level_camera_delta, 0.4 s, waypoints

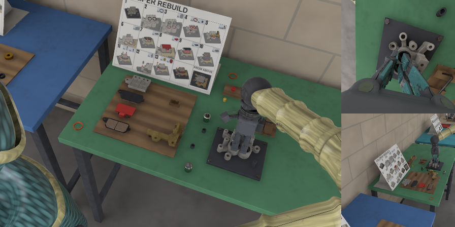R 290 907 594, 1 99 -14, 33 13 94, 12. Base. Camera 971, 5 78 62, 100 -7 0

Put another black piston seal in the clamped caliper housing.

R503501506515500501501 B500500500
